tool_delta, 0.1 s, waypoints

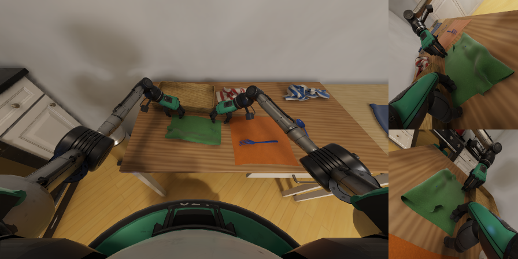R 136 538 437, -3 100 6, -99 -4 14, 44, tips 15 17 124, 23 76 125, 6 76 125, -10 40 66, -22 39 60. L -108 540 477, 3 99 12, -100 3 7, 43, tips 15 -18 125, 24 -76 125, 7 -76 125, -10 -40 66, -22 -39 59. Base. Head 0 52. Camera 1376, 0 82 58, 100 0 0

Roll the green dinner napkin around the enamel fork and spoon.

R501500503500501501496t501504500i500497500m500497500r500500500l500500500 L502500502500500499496t500495500i500503500m500503500r500500500l500500500 B500501500 E505497
